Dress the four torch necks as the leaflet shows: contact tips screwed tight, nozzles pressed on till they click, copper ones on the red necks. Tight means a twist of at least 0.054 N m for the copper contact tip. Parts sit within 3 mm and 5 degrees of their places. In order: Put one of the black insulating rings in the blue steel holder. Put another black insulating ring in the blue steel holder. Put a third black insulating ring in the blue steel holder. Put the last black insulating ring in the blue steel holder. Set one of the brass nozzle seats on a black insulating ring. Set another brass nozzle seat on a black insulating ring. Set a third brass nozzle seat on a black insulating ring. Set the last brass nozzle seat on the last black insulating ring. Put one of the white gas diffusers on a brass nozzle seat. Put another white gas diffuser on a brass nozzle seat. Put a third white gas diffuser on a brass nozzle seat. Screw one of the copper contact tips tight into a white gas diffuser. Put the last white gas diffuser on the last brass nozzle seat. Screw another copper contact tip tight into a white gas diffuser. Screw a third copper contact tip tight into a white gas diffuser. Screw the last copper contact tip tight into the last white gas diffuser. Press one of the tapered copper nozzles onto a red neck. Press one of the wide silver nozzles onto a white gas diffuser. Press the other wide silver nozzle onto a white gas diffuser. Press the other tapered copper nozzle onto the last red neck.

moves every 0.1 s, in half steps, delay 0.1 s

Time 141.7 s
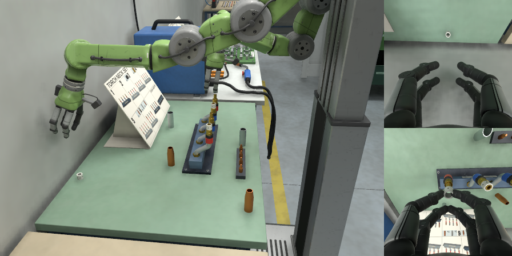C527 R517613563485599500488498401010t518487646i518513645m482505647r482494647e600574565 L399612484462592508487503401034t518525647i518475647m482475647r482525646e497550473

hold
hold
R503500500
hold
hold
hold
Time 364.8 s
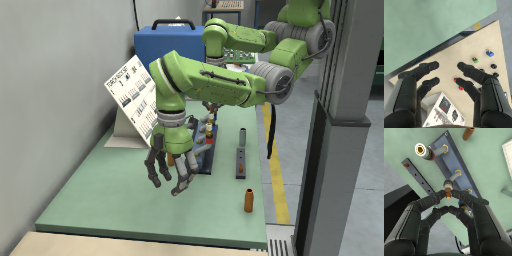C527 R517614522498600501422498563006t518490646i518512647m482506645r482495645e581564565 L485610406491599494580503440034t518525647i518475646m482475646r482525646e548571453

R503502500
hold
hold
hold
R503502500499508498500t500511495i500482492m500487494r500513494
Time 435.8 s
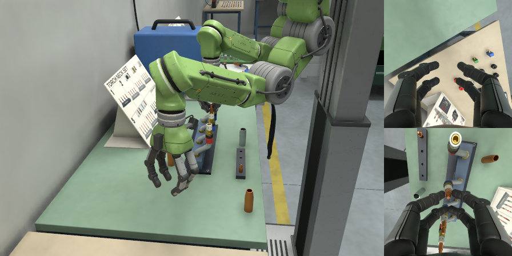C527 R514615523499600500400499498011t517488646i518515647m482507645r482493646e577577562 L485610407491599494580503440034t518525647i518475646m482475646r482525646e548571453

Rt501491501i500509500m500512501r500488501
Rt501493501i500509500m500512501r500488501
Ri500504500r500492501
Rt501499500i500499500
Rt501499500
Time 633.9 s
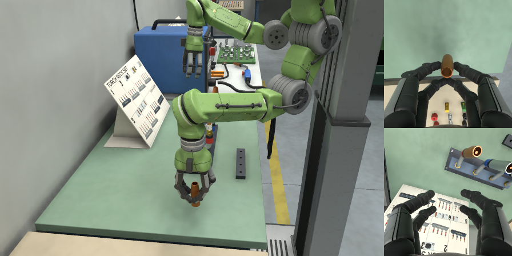C527 R497599572488599496523499403050t518467646i518533646m482532646r482467646e577563565 L494636431497600499597502477020t518516646i518480646m482493646r482504646e563583464

L470472538501522502500
L473470541501524502500
L476470546500524500500
L477470548500524500500
L477472548501526502500
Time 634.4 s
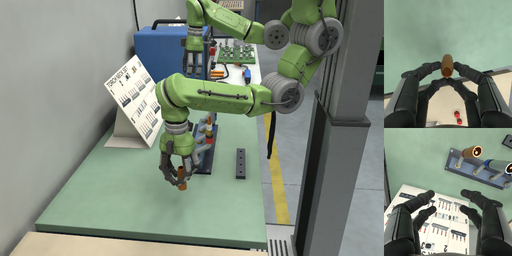C527 R497599572488599496523499403050t518467646i518533646m482532646r482467646e577563565 L486629442497600499590502456020t518516646i518480646m482493646r482504646e559581464

L479470546501526502500
L482466547502526499500
L486466546502526499500
L486468546501526502500
L490470548501524502500
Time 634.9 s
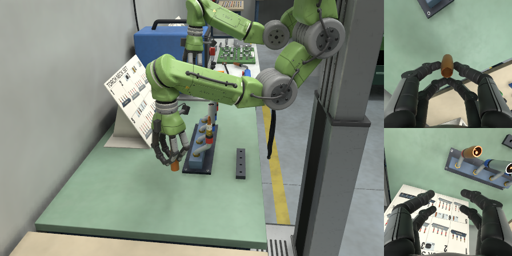C527 R497599572488599496523499403050t518467646i518533646m482532646r482467646e577563565 L480621455497600500576502436020t518516646i518480646m482493646r482504646e555578465

L494468551500522500500
L500468549500522500500
L503468547502520499500
L506466547502518499500
L507464549500516500500
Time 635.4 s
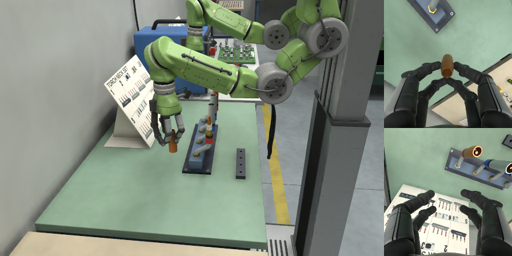C527 R497599572488599496523499403050t518467646i518533646m482532646r482467646e577563565 L479612469497600500562502421020t518516646i518480646m482493646r482504646e553574467

L508462546500512500500
L508460543502506499500
L510462542502504499500
L513464542
L522468543
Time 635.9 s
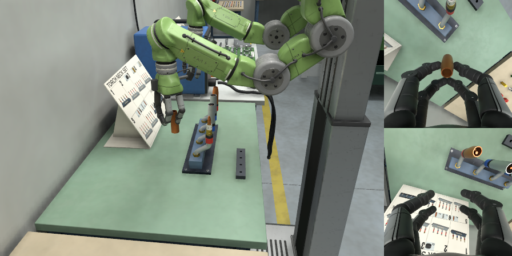C527 R497599572488599496523498403050t518467646i518533646m482532646r482467646e577563565 L481602481497600501555502416020t518516646i518480646m482493646r482504646e553568469

L531472542
L541476535
L548478527
L551486521
L549492515
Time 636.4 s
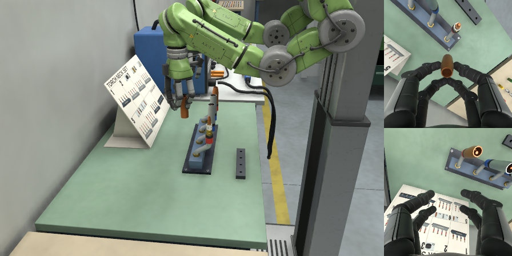C527 R497599572488599496523498403050t518467646i518533646m482532646r482467646e577563565 L490595491496600501555503416020t518516646i518480646m482493646r482504646e561563469

L546496510
L543498509
L539498507
Re500502500 L535500505e532482487
L532502504
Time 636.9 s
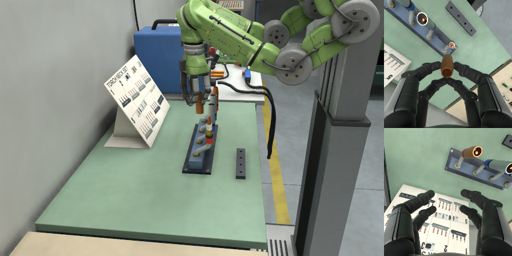C527 R497599572488599496523498403050t518467646i518533646m482532646r482467646e577563565 L502595494496600501555503416020t518516646i518480646m482493646r482504646e570561465

L529502504
L519504503
L509508503
L506510501
L504506499
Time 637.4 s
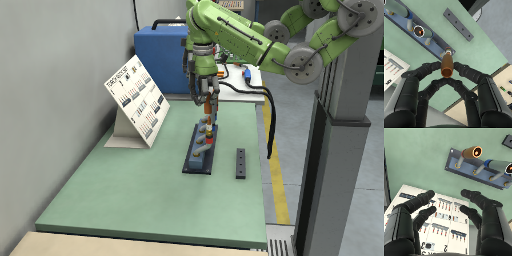C527 R497599572488599496523498403050t518467646i518533646m482532646r482467646e577563565 L507596495497600501555503416020t518516646i518480646m482493646r482504646e573562464

L503504498
L502502499
L503502500
L503502500
hold
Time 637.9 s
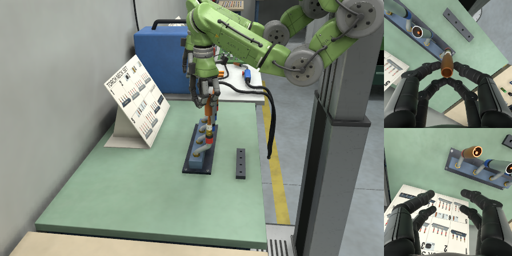C527 R497599572488599496523498403050t518467646i518533646m482532646r482467646e577563565 L507598495497600501555503416020t518516646i518480646m482493646r482504646e574563464

hold
Lt500484493i500523490m500523487r500477486
L502500499t500483492i500525489m500524486r500475485
L502502499t500482492i500526489m500525486
L504504499r500475485
L504506499501500502500
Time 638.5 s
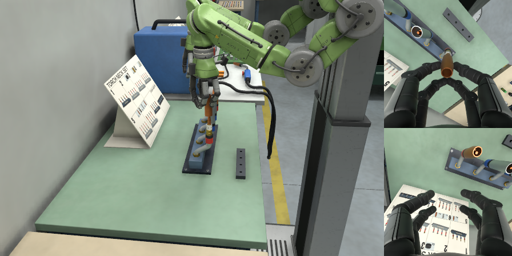C527 R497599572488599496523498403050t518467646i518533646m482532646r482467646e577563565 L507598495497600501555502416019t518516646i518481646m482493646r482503646e574563463

L502508499
L502508499
L502508499
L502510499
L502508499
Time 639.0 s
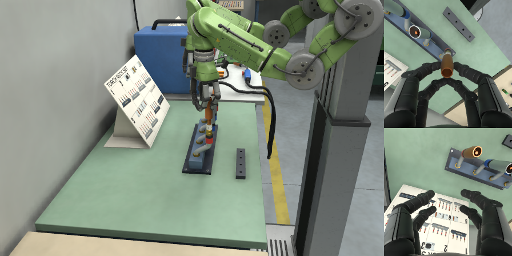C527 R497599572488599496523498403050t518467646i518533646m482532646r482467646e577563565 L507601495496600501555503416019t518516646i518481646m482493646r482503646e574566463

L503508500
L503510500
L502510499
L502508499
L502508499
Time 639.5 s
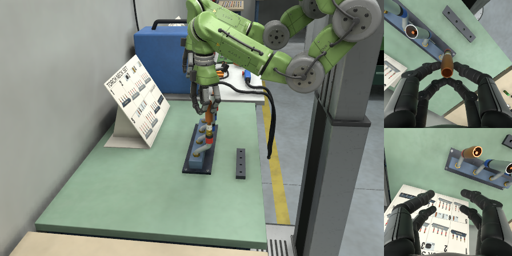C527 R497599572488599496523498403050t518467646i518533646m482532646r482467646e577563565 L507603495496600501555503416019t518516646i518481646m482493646r482503646e575568463

L502506499
L502504499
hold
hold
hold
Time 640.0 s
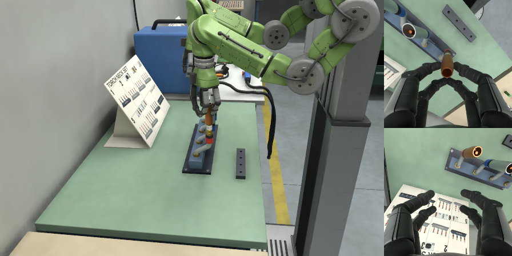C527 R497599572488599496523498403050t518467646i518533646m482532646r482467646e577563565 L507605494496600502555503416019t518516646i518481646m482493646r482503646e575569463

L503500500
hold
L503500500
L503502500
L503502500
L503504500
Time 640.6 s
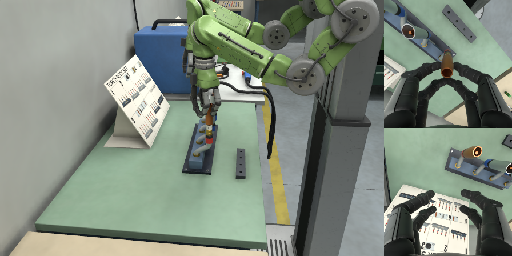C527 R497599572488599496523498403050t518467646i518533646m482532646r482467646e577563565 L508606495496600501555503416019t518516646i518481646m482493646r482503646e575569463

L503506500
L502506499
L502506499
L502508499
L502508499
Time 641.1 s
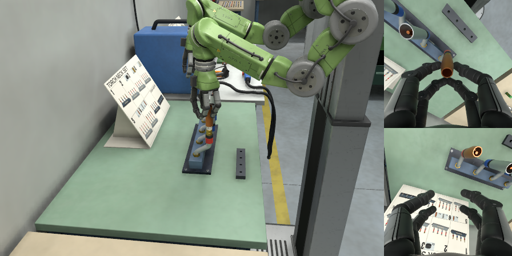C527 R497599572488599496523498403050t518467646i518533646m482532646r482467646e577563565 L508608495496600502555503416019t518516646i518481646m482493646r482503646e575570463

L502508499
L503506500
L503506500
L503508500
L503508500
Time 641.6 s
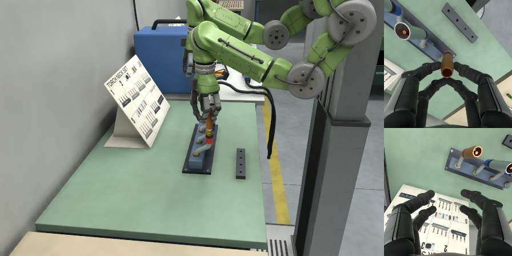C527 R497599572488599496523498403050t518467646i518533646m482532646r482467646e577563565 L508610495496600502555503416019t518516646i518481646m482493646r482503646e576572463

L503508498
L503510498
L503512498
L502510499
L500508500
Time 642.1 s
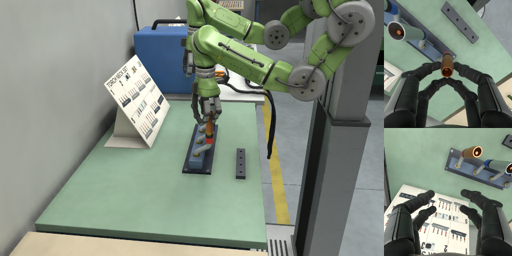C527 R497599572488599496523498403050t518467646i518533646m482532646r482467646e577563565 L508613495496600501555503416019t518516646i518481646m482493646r482503646e576573462

L500506500
L502506499
L502506499
L503506500
hold
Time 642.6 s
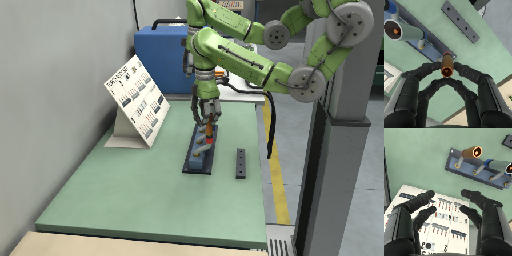C527 R497599572488599496523498403050t518467646i518533646m482532646r482467646e577563565 L508614495496600502555503416019t518516646i518481646m482493646r482503646e576574462

L500504500
hold
L502504499
L502504499
hold
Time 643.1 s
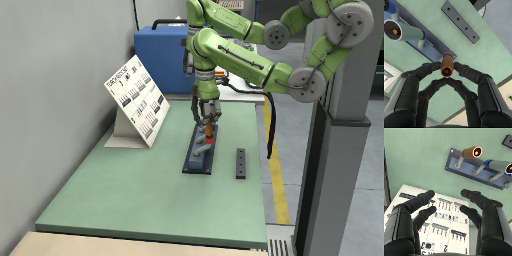C527 R497599572488599496523498403050t518467646i518533646m482532646r482467646e577563565 L508614495496600502555503416019t518516646i518481646m482493646r482503646e576574462

hold
L499504498
hold
L497504500
L496504498
hold
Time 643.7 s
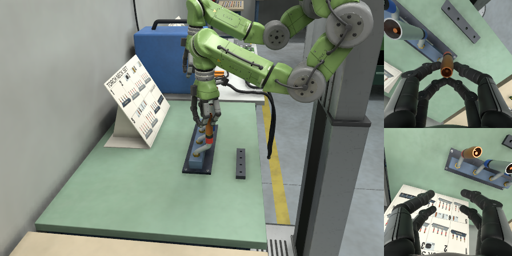C527 R497599572488599496523498403050t518467646i518533646m482532646r482467646e577563565 L507615494497600502555503416019t518516646i518481646m482493646r482503646e576574463

L499506498
L500506500
L503506500
hold
hold
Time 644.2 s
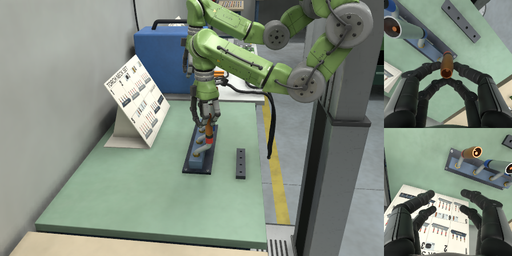C527 R497599572488599496523498403050t518467646i518533646m482532646r482467646e577563565 L507615494496600502555503416019t518515646i518480646m482493646r482503646e576574463

L502508499
hold
L503508498
L503510498
L503512498
L503512498
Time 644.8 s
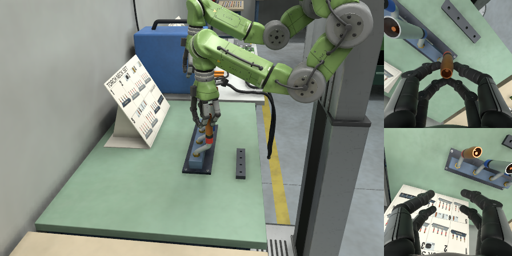C527 R497599572488599496523498403050t518467646i518533646m482532646r482467646e577563565 L507615494496600502555504416019t518515646i518480646m482493646r482503646e576574463

L502514499
L502512499
L502510499
L500510497
hold
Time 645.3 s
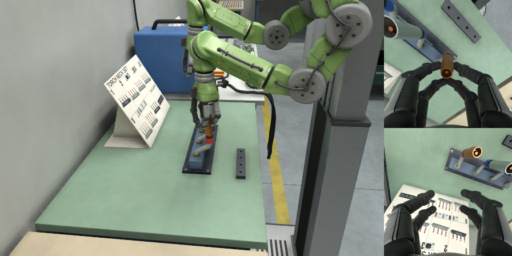C527 R497599572488599496523498403050t518467646i518533646m482532646r482467646e577563565 L507616494496600502555504416019t518515646i518481646m482493646r482503646e576575463

L502510499
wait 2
L502508499
L502506499
L503504500
L503502500
L502500499
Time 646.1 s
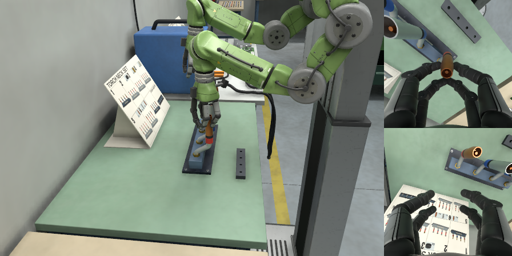C527 R497599572488599496523498403050t518467646i518533646m482532646r482467646e577563565 L508616494496600502555503416019t518516646i518481646m482493646r482503646e576575462

L502498499
L502496499
hold
L500494500
hold
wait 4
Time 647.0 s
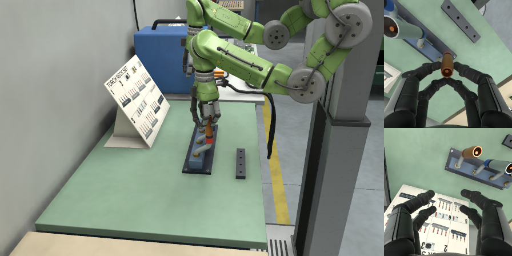C527 R497599572488599496523498403050t518467646i518533646m482532646r482467646e577563565 L507615494496600501555503416019t518516646i518481646m482493646r482503646e576574462

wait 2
L502498499
L502502499t500486494i500519492m500519490r500480489
Lt500495498i500507498m500507497r500493497
Lt500501500i500499500m500499500r500501500
Lt500501500i500499500m500499500r500501500
Lt500502500i500498500m500499500r500502500
Lt500502500i500498500m500498500r500502500
Lt500506500i500495500m500493500r500507500
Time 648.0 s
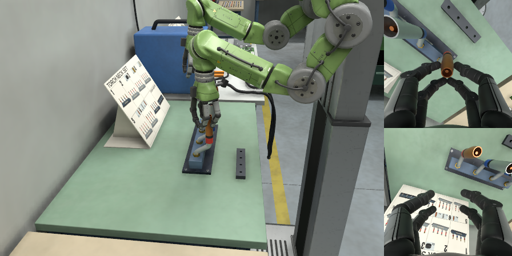C527 R497599572488599496523498403050t518467646i518533646m482532646r482467646e577563565 L507616494496600502555503416025t518519646i518478646m482491646r482506647e576574462

Lt500511500i500489500m500483500r500517500
Lt500512500i500488500m500481500r500522500
Lt500507500i500492500r500518500
Lt500502500i500498500
Li500502500
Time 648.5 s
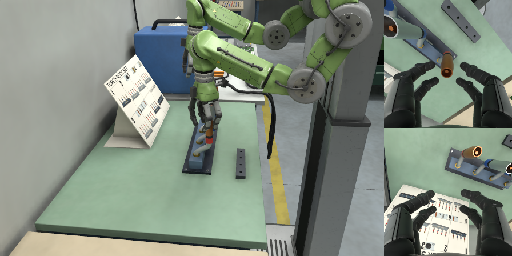C527 R497599572488599496523498403050t518467646i518533646m482532646r482467646e577563565 L507616494496600502555503416048t518531647i518466646m482471646r482528647e576574462

Li500503500
Li500503500
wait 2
L503484500
L503466500
L503452500
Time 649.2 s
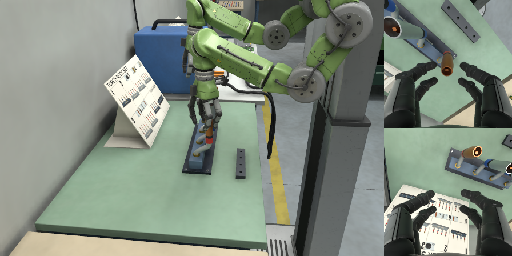C527 R497599572488599496523498403050t518467646i518533646m482532646r482467646e577563565 L507612494496600502555503416045t518530647i518470646m482470646r482530647e576573463

L498446497
L486446480
L474450462
L463464447498500504500
L456478440495500506500
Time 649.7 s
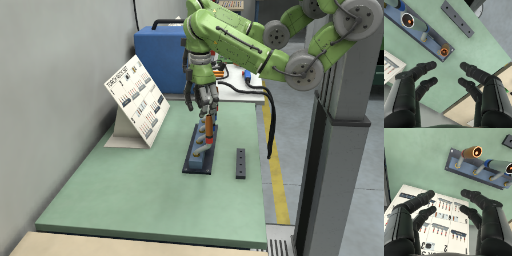C527 R497599572488599495523498403050t518467646i518533646m482532646r482467646e577563565 L502599487495600502555504416045t518530647i518470646m482470646r482530647e573565465

L454486442492500510500
L455490446491500511500
L461490451491498511500
L470490457492498510500
L479490466
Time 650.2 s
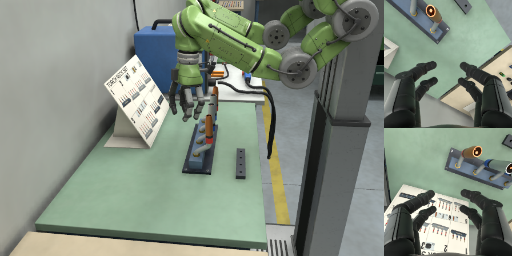C527 R497599572488599496523498403050t518467646i518533646m482532646r482467646e577563565 L491596473487599495555503417045t518530647i518470646m482470646r482530647e568566466

L486490476498500504500
L491494487
L499498496
hold
hold
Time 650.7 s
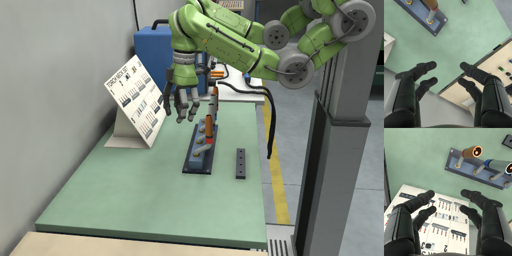C527 R497599572488599496523498403050t518467646i518533646m482532646r482467646e577563565 L489595469485599494555503417045t518530647i518470646m482470646r482530647e567565467

hold
hold
L503500500
hold
hold
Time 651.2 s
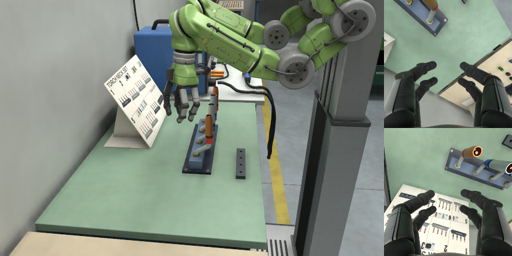C527 R497599572488599496523498403050t518467646i518533646m482532646r482467646e577563565 L489595469485599494555503417045t518530647i518470646m482470646r482530647e567566467

hold
hold
hold
hold
hold
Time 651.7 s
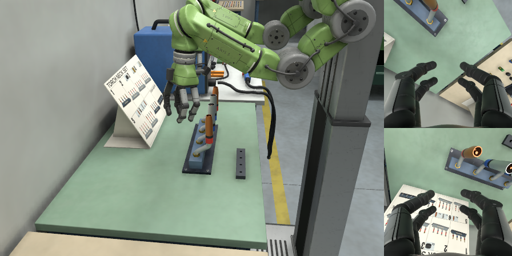C527 R497599572488599496523498403050t518467646i518533646m482532646r482467646e577563565 L489595469485599494555503417045t518530647i518470646m482470646r482530647e567566467

done
